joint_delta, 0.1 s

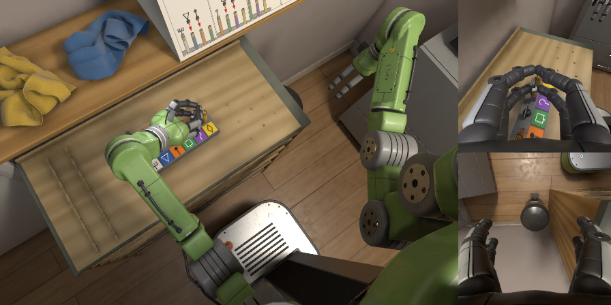R joints 42 -21 96 35 124 143 -8, 389 -471 75, 0 0 -100, 0 100 0, 126, tips 18 -74 147, 18 74 147, -18 74 147, -18 -74 147. L joints 6 -22 77 61 92 -116 68, 535 41 159, 28 -77 -57, -94 -34 0, 0, tips 18 6 145, 18 -5 145, -18 -12 147, -18 12 146. Torso joints 655. Base. Camera 252 188 894, 18 -21 -96, -56 -82 8

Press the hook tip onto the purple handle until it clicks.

L500498500502499501499500t500494497i500511495m500514494r500487495 B500500500
